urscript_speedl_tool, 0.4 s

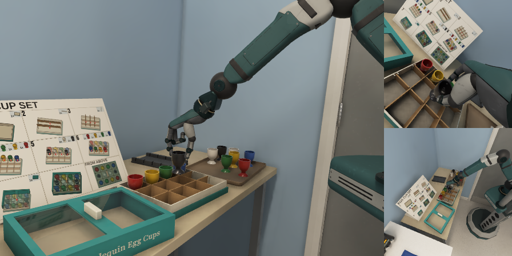R -25 222 874, -3 100 -6, -88 0 48, 23, tips 16 20 124, 15 72 125, 7 45 63. Base. Camera 354, 1 16 99, 100 -6 0

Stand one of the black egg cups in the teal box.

speedl(in_tool([0.190, 0.057, 0.018, 0.02, -0.01, -0.29]), a=5)
rq_move(235)
set_thumb([0.000, 0.000, 0.000])
set_index([0.000, 0.000, 0.000])
set_middle([0.000, 0.000, 0.000])
set_base([0.000, 0.000, 0.000])
